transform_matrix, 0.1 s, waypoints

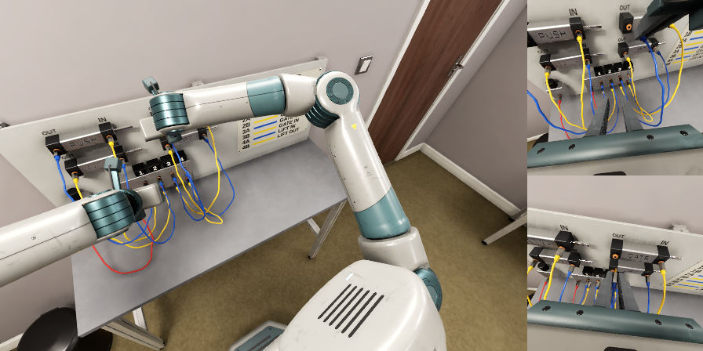R 730 50 387, 70 -1 -71, -2 -100 0, 14. L 604 160 312, 68 -23 -70, -20 -97 12, 27. Base. Camera 111 124 868, 54 -38 -75, -51 -85 6
right matrix: 0.711 -0.017 0.703 0.730 -0.012 -1.000 -0.013 0.050 0.703 0.001 -0.712 0.387; gripper: 0.014
left matrix: 0.705 -0.203 0.679 0.604 -0.061 -0.972 -0.228 0.160 0.707 0.120 -0.697 0.312; gripper: 0.027
base: 0.000 0.000 0.000

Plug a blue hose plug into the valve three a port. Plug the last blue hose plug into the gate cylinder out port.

right matrix: 0.709 -0.024 0.705 0.744 -0.014 -1.000 -0.020 0.054 0.705 0.004 -0.709 0.377; gripper: 0.000
left matrix: 0.702 -0.232 0.673 0.595 -0.111 -0.969 -0.219 0.173 0.703 0.079 -0.707 0.320
